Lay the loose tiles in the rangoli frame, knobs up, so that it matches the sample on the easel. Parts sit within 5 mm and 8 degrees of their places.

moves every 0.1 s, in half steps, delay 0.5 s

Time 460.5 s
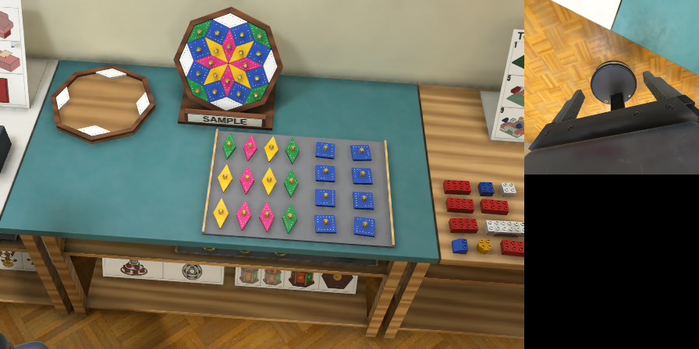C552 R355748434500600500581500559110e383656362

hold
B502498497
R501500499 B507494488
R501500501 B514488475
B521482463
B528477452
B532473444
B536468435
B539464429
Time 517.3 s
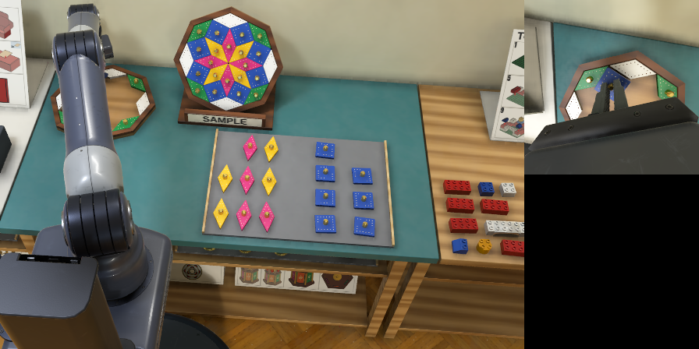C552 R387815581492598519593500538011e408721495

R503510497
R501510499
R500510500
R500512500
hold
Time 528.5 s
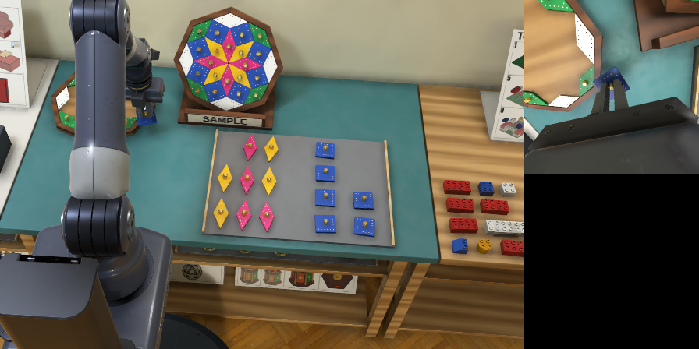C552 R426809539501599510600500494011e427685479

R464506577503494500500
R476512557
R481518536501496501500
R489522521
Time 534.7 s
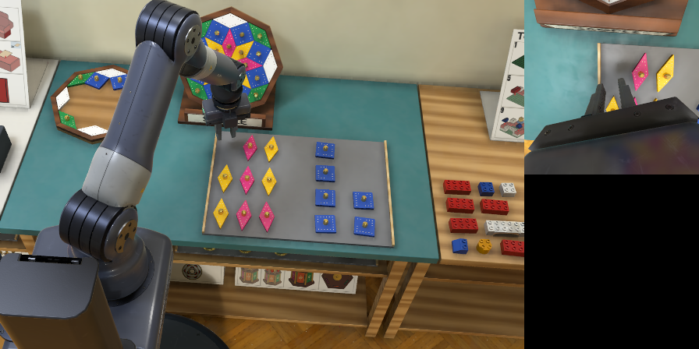C552 R481808520498600507596500528026e460684469

R613500501499492499500
R605506500499492499500
R594512500499494499500
R578518500501494499500
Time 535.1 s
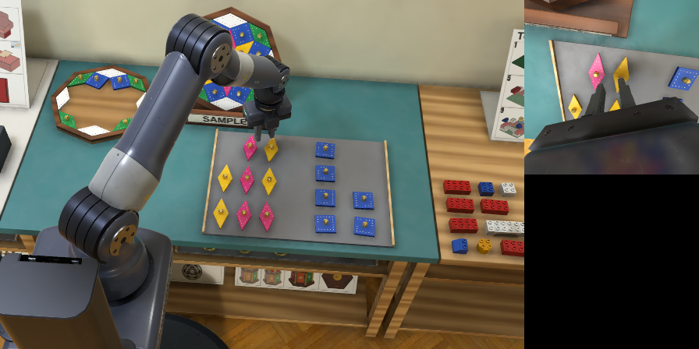C552 R509809520497600506594500534026e473691468

R554522500501494499500
R533520500
R513510499
hold
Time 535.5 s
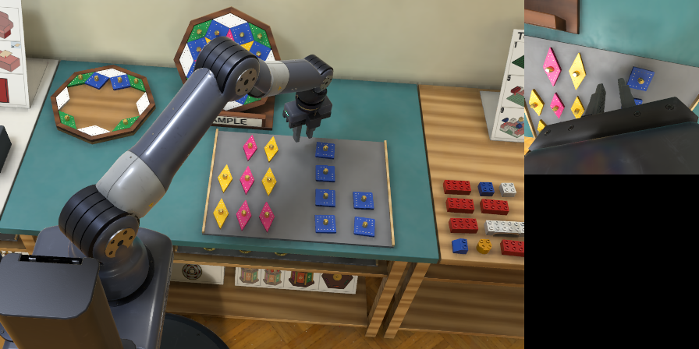C552 R533810520497600505592501539026e485704467

R499498499
hold
R499504499
R501514499
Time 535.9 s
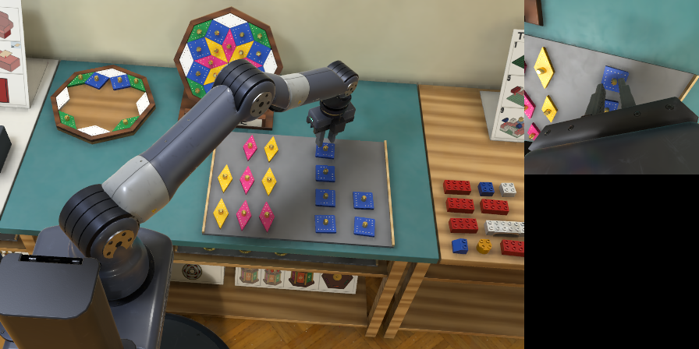C552 R546814521497600505590501543026e492716467

R503522497
R500522497
R499516499
R497508500
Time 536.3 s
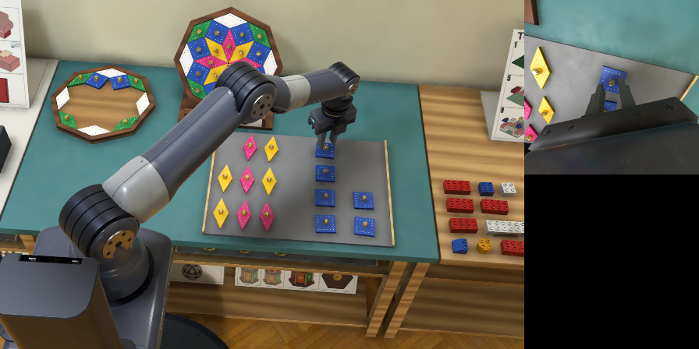C552 R547815521498600505590500543026e492717467

hold
hold
R499498499500500500474
hold
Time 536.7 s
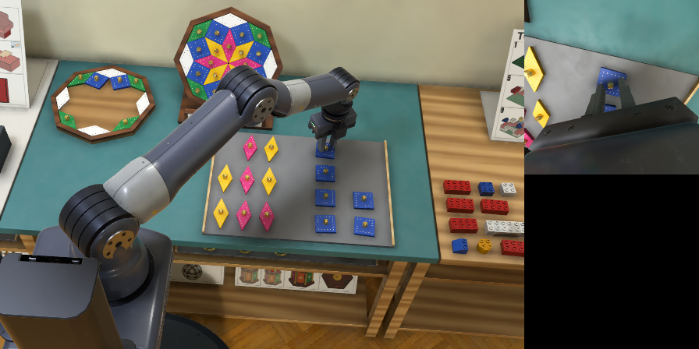C552 R547818520498600505590500543026e493720468

hold
hold
hold
hold
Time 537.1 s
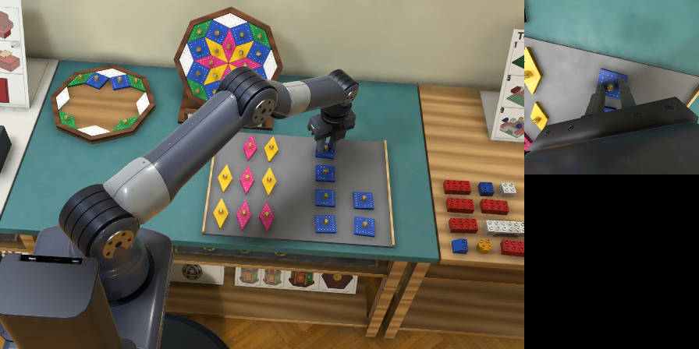C552 R547820521498600505590500543026e493721468

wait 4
R497498500
R496498498
hold
hold
R500482500
R497466500
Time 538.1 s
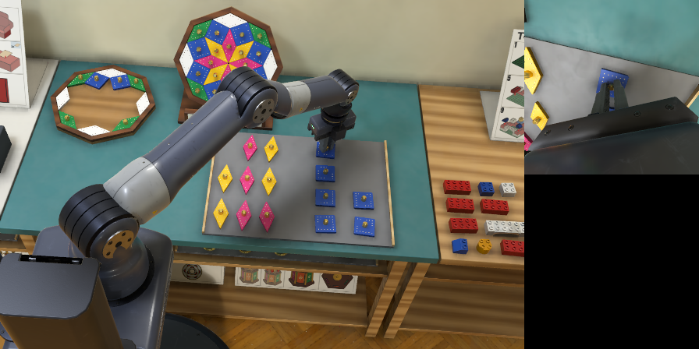C552 R547820521497600505590500543011e493721468

R485460498500504500500
R466466498500508500500
R445468501500512500500
R425472500500516500500
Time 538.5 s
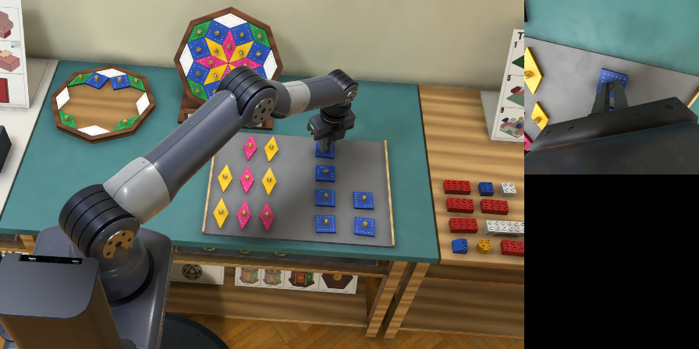C552 R547820520497600505590500543011e493720468

R404478497500518500500
R393488494499518501500
R388492495499518501500
R391494498500518500500
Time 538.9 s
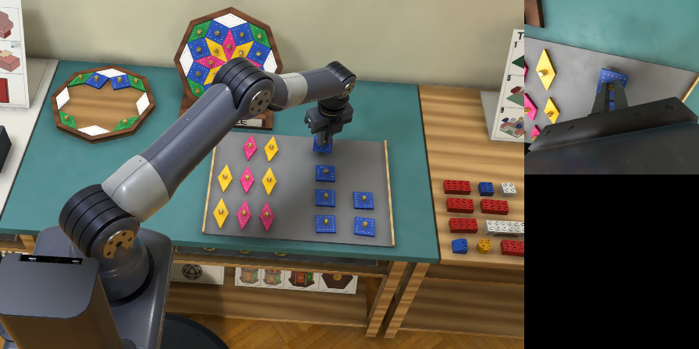C552 R544814520498600505591500541011e490713467

R390496499500518500500
R387498499500518500500
R385500498501518501500
R387500496500518503500
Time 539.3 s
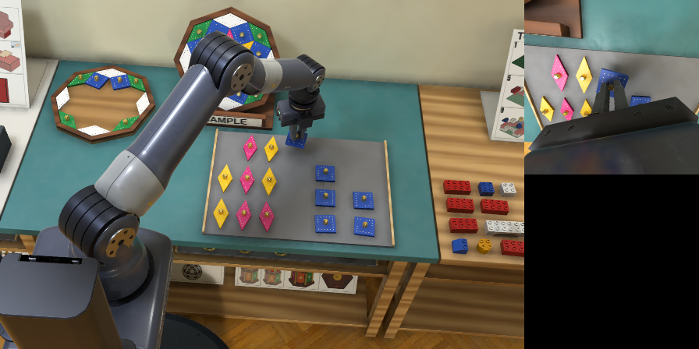C552 R524809520499600505596500528011e480698468

R387500496499518501500
R391500498500518500500
R391500501501518501500
R389498505501518501500
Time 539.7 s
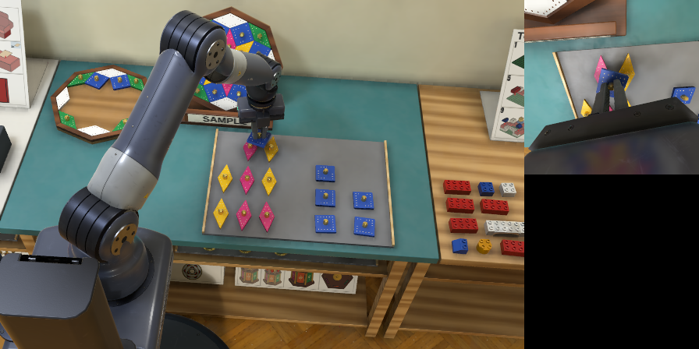C552 R502808520500600505599500516011e468688469

R394498514500518500500
R391498522499518501500
R392500529500518503500
R396502534501518501500
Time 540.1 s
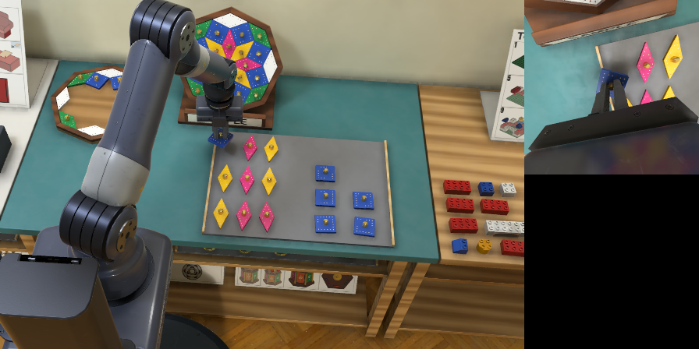C552 R475809520501600505600499500011e454682471

R397500541500518500500
R400498544500518500500
R399498552501518501500
R405500556501518501500
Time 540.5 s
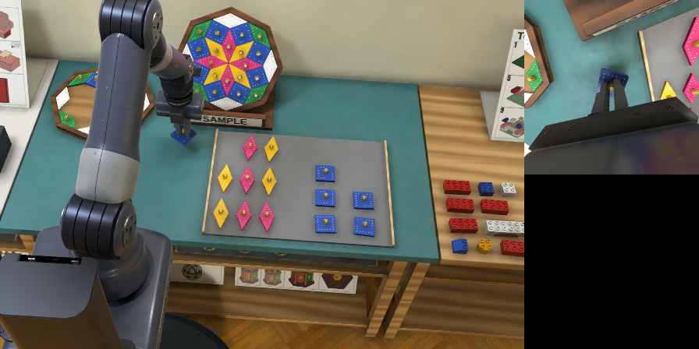C552 R451809523501600505599499486011e441680473

R406500560501518501500
R407500561501518501500
R411500563501518501500
R414498563500516500500
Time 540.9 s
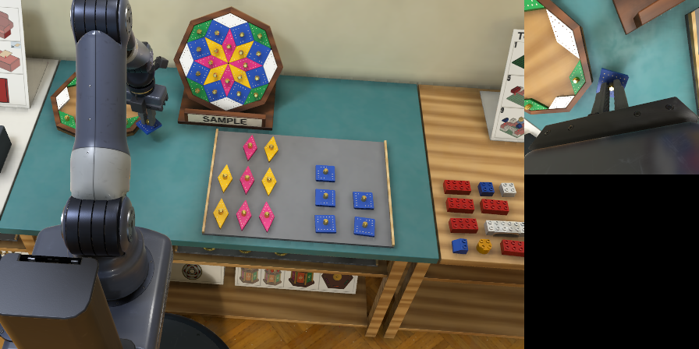C552 R431809530502600504597499474011e427683477

R414498566500518500500
R417500566501518501500
R426506561501518501500
R436510554501516501500
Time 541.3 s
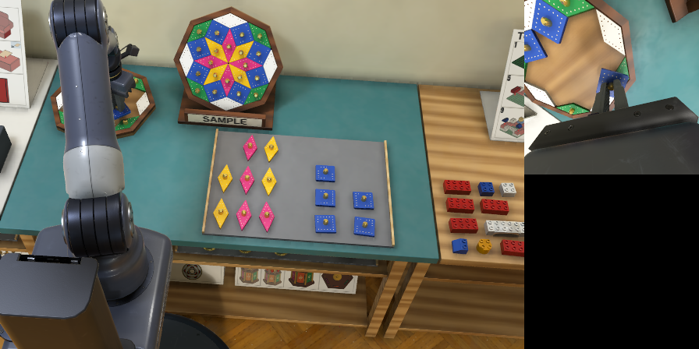C552 R409809543502600505592500461011e415691482

R452512543501514501500
R469516531501510501500
R482520516
R493522507
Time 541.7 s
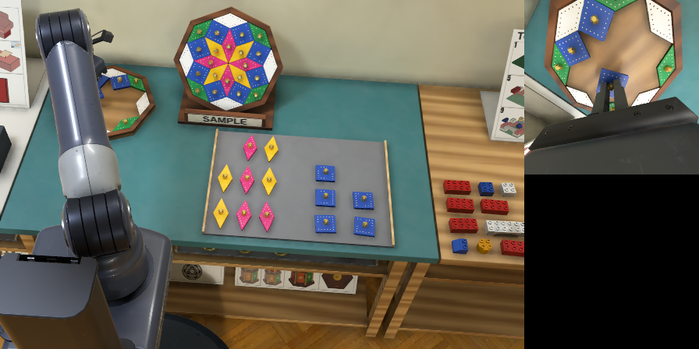C552 R387809559503600504585499447011e405705488

R499514501
R501504499
R503498497501502499500
hold
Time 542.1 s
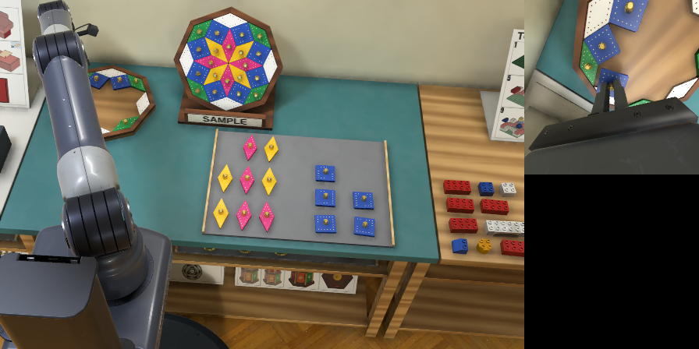C552 R377812568503600503579499439011e399722493

R501498499500500500500
hold
hold
hold
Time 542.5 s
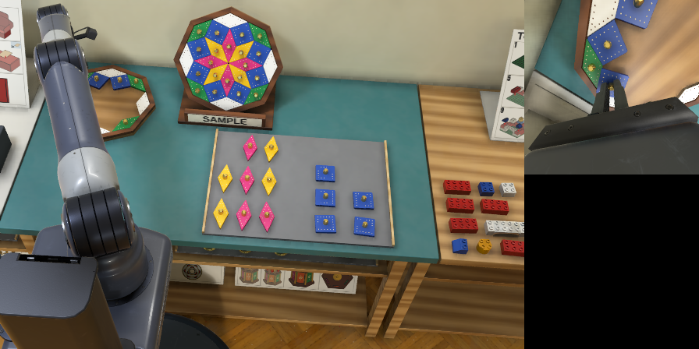C552 R375816570503600504579500438011e399726493

hold
R503498497
R504496496
hold
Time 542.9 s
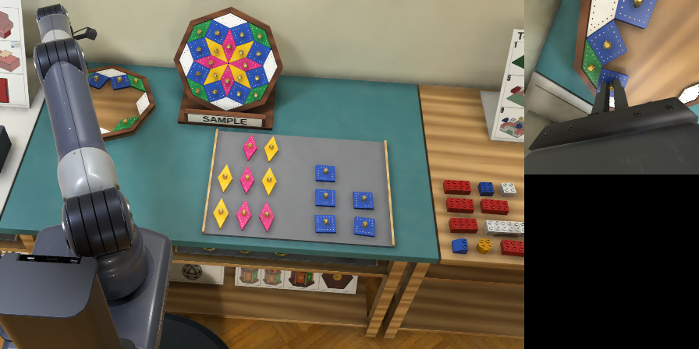C552 R375816570503600504578500438011e399726493

hold
R501498499
hold
R501500499
R503504497501500501500
R503508497503500503500
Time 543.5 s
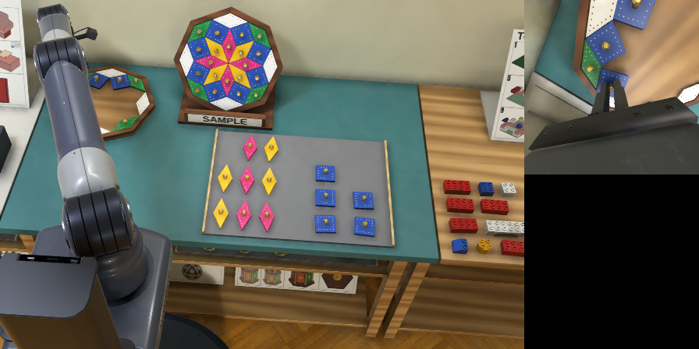C552 R375816570503600504578500438011e399725493

R504510499
R501510499
R499510501
R499508501
hold
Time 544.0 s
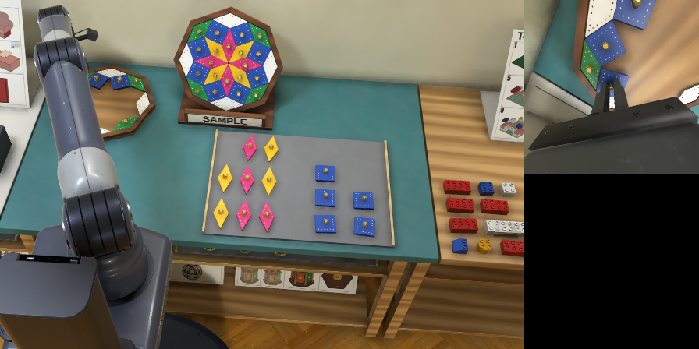C552 R376817570503600504578501438011e399725493

hold
R501498499
hold
hold
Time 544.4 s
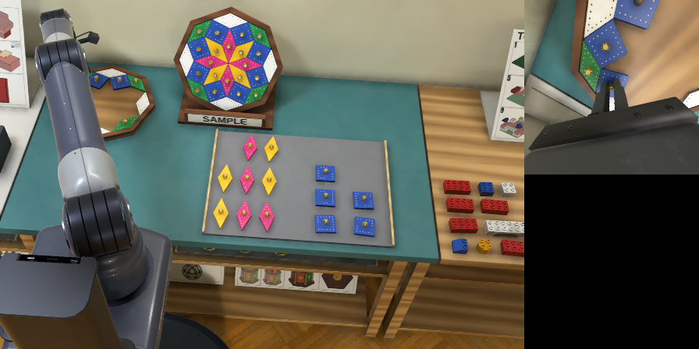C552 R376820570502600505578501438011e399726494

hold
R501498499500500500515
R501498499500500500511
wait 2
R501492499
R501480499
R506468497
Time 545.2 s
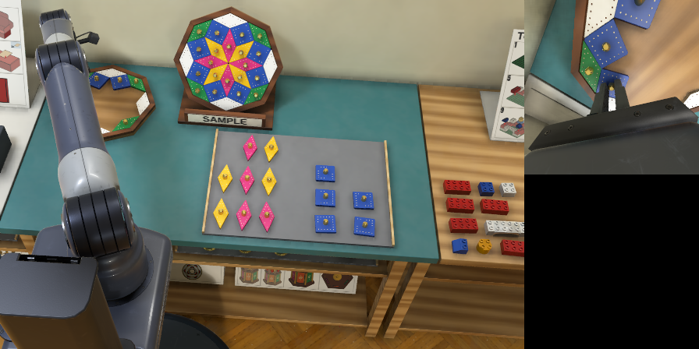C552 R376820570502600505578501438019e399727494

R516466488500498500500
R531466475500494500504
R549468459500490500500
R564472446500488500500
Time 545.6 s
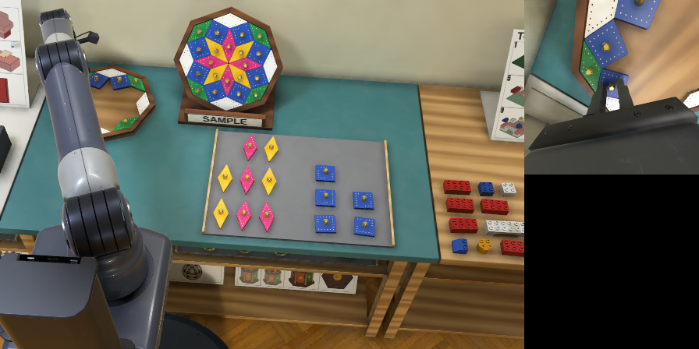C552 R376819570502600505578501438022e399727494

R579482438499488501500
R586490434497488500500
R593496430497488500500
R593498430499488499500
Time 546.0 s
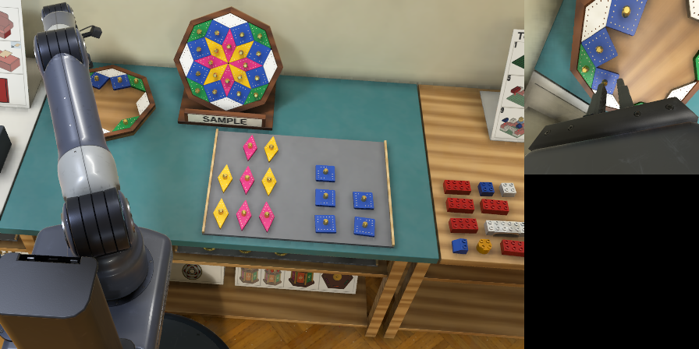C552 R379813568502600505580501440022e401718492

R595498432499488499500
R594498435497488500500
R597498437499488501500
R598500439500488500500
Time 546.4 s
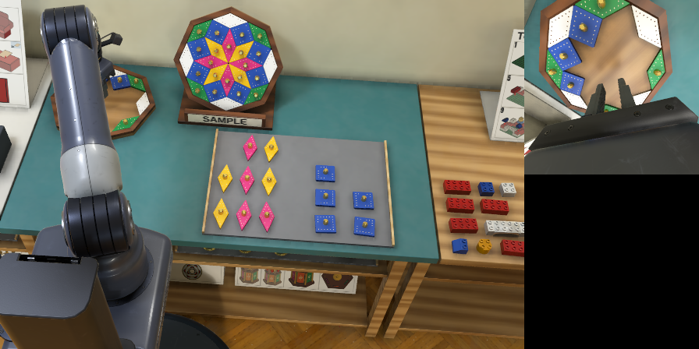C552 R395809555501600504585501447026e410700487

R600498440499488499500
R600496443499488499500
R602496449499488499500
R602496455497488500500
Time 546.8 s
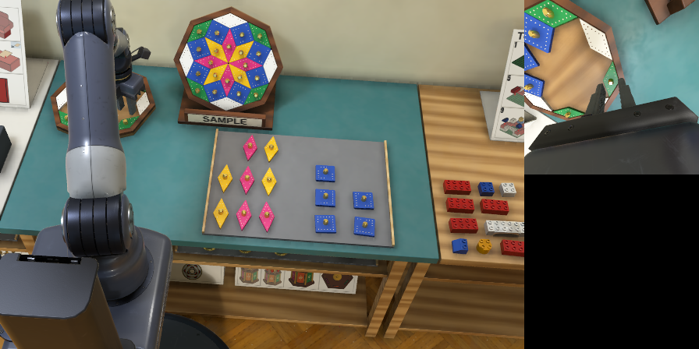C552 R418809539501600503590501456026e420688481

R604496458497488500500
R604498461499488499500
R607500466499488499500
R612500472499488499500
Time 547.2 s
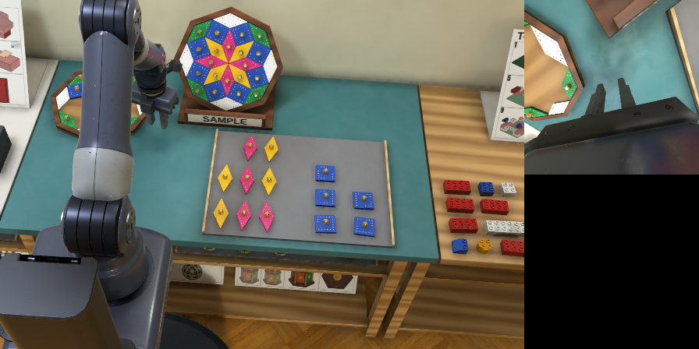C552 R440809527501600504594501465026e433682476

R613502474500488500500
R612502472500488500500
R613502474499488499500
R610500477499488499500
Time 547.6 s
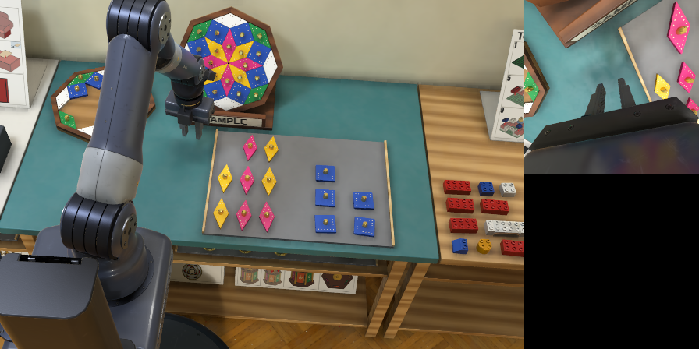C552 R463808519500600502597500474026e446680472

R612500478499488499500
R609498478499488499500
R612500475499488499500
R610500477499488499500
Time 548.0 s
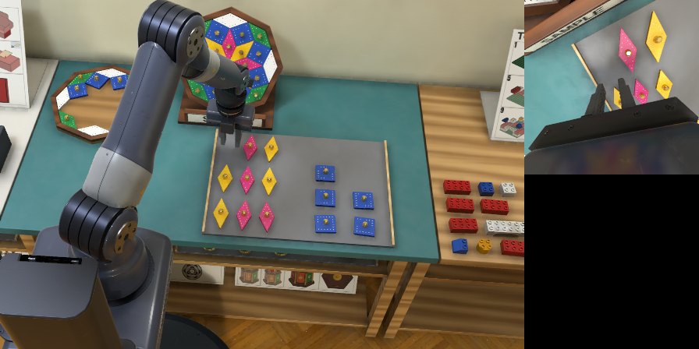C552 R484809514499600502598501482026e460682468

R610502477499488499500
R606506475499488499500
R596514476500488500500
R573518480500488500500
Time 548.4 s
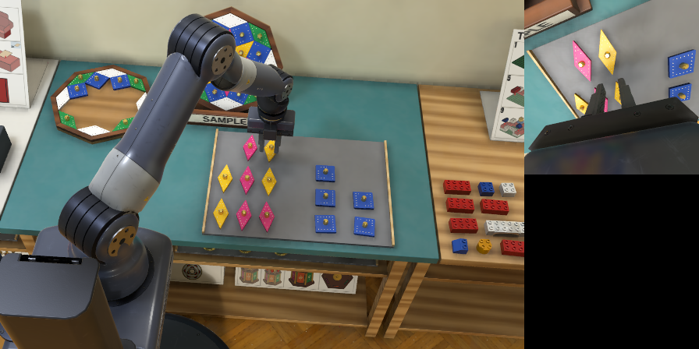C552 R512809508500600501600501492026e473687464

R552522486499490499500
R530520492
R512510495
R501500499501500499500
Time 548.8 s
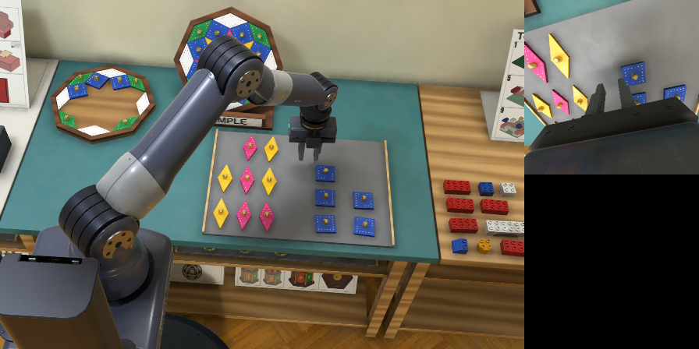C552 R533810504500600500600500501026e486696461

hold
R499498499
hold
hold
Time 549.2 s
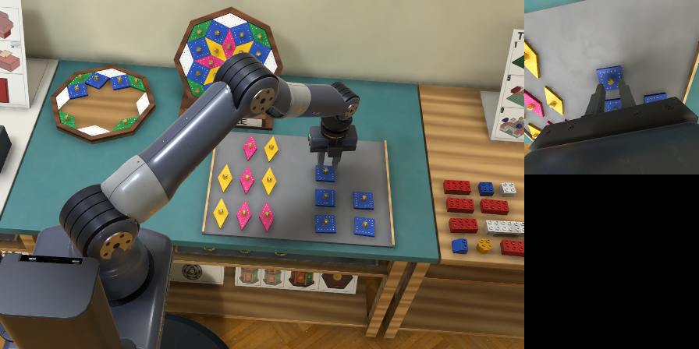C552 R546814501499600499600501508026e493705459

R496500501
R494500500
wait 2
R499510499
R497520500
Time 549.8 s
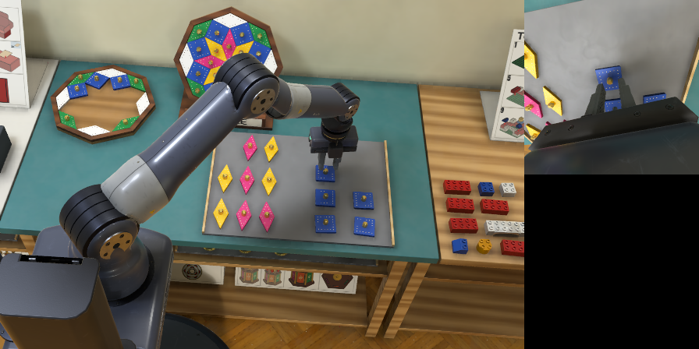C552 R546815501500600500600500508026e493705459

R497522500
R499518501
hold
R497502500
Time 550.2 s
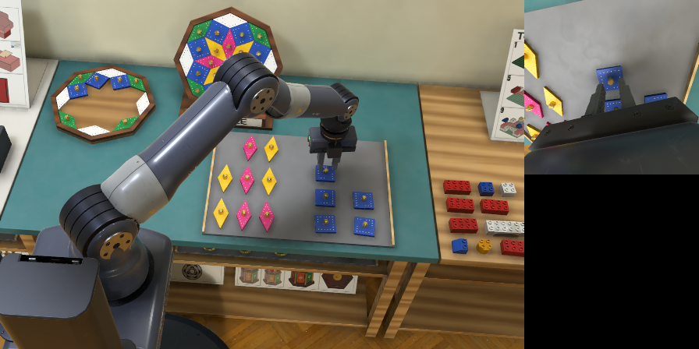C552 R546815501500600500600500508026e493705459

R499498499500500500474
R499498499
hold
hold
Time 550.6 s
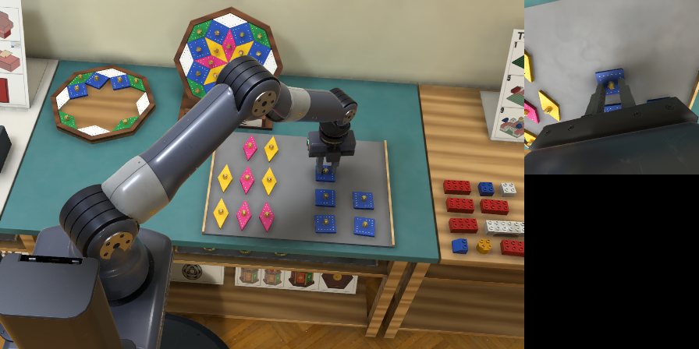C552 R546819501500600500600500508026e494707460

hold
hold
R499482499
R497468500
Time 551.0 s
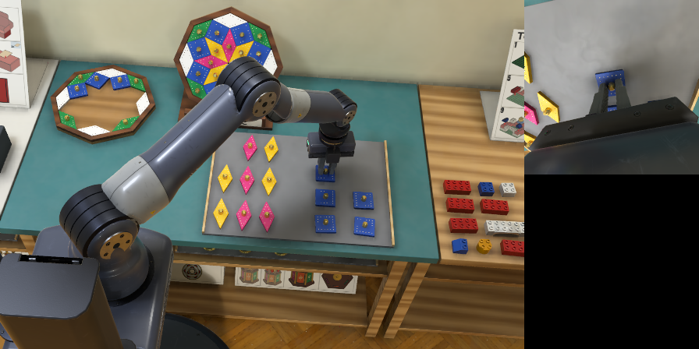C552 R545820501500600500600500508013e494708460

R484464501
R469468501500502500500
R447468504500506500500
R427470509500508500500
R409480512500508500500
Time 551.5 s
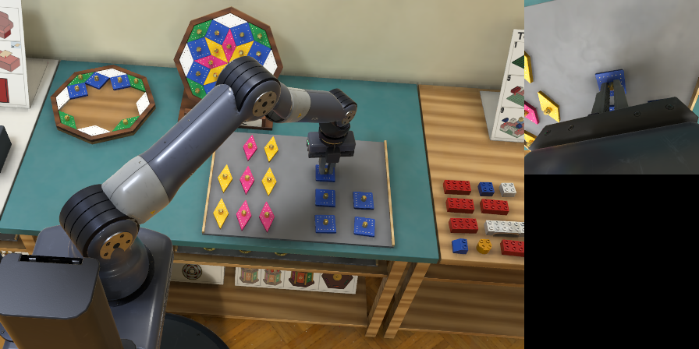C552 R545820501500600500600500508011e493707460

R397490514500508500500
R389494516500508500500
R390494518499506501500
R391498519500506503500
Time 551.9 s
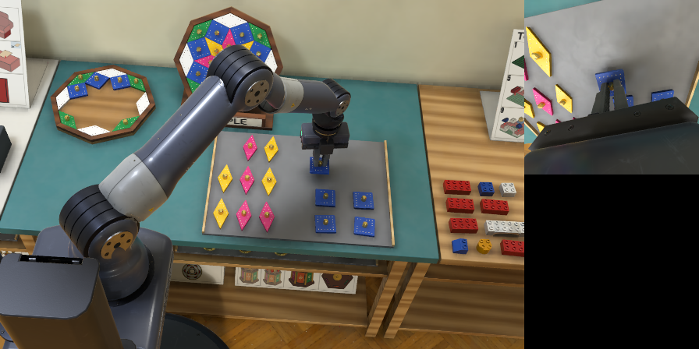C552 R539812502500600500600500505011e489699460

R394500520501508501500
R391498519500508500500
R390496518500508500500
R394496520501508501500
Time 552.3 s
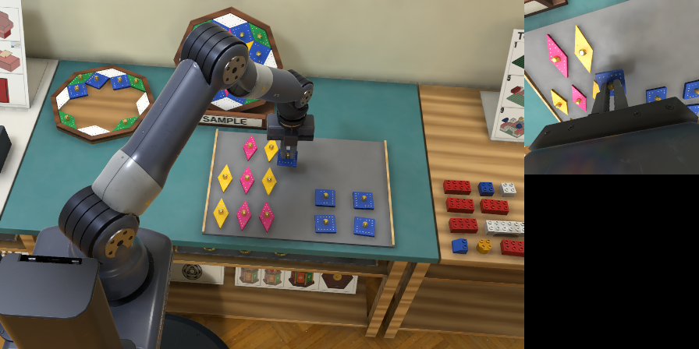C552 R520809504501600500600499500011e477689462

R397498522501506501500
R396498528499506501500
R395498532499508501500
R396498534501508501500
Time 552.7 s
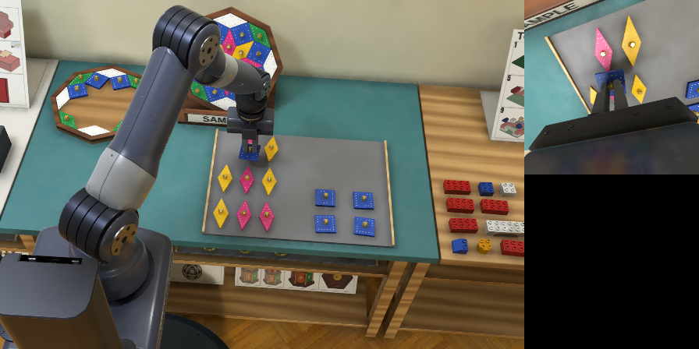C552 R493809509501600500600499494011e465683466

R396498537501508501500
R400498544501508501500
R405500550501506501500
R410502556500506500500
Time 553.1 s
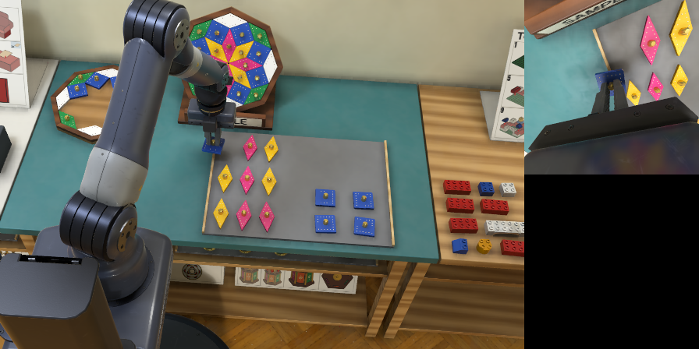C552 R470808514500600499599499488011e452680470

R416502565500508500500
R425502575501508501500
R432500583501508501500
R444502587501506501500
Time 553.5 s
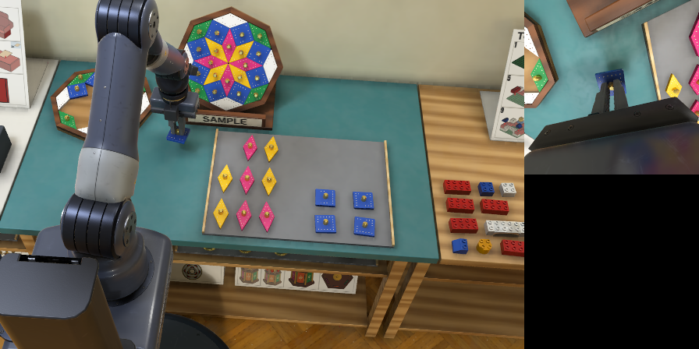C552 R448808523500600500598500482011e439681474

R452504591501506501500
R462506587501508501500
R474506576500508500500
R484512557
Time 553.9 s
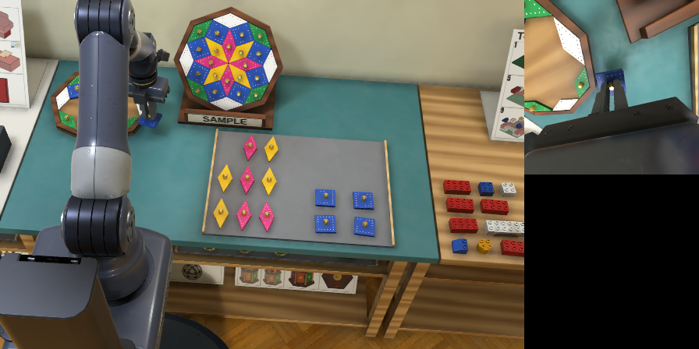C552 R429809538500600500597499477011e428687481

R489518539503504500500
R495524521
R498524510
R500514503
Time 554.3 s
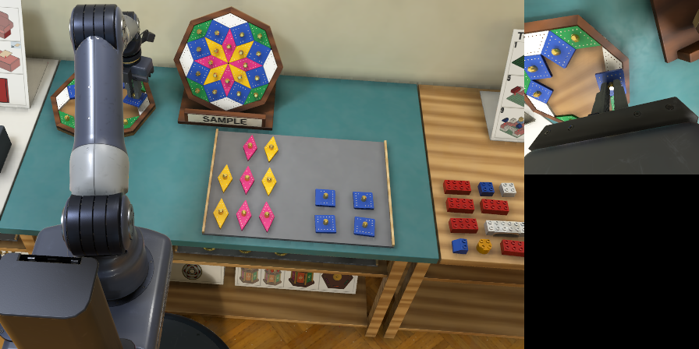C552 R419810555500600499596500472011e422701489

R500504500
R501498499
hold
hold
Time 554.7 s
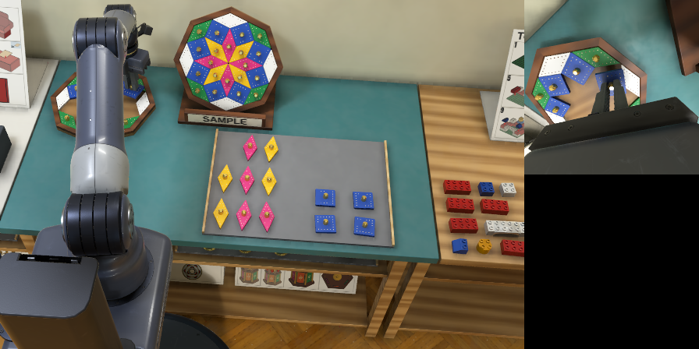C552 R415814567500600500595500468011e421712494

hold
R503498497
hold
hold
R501498499
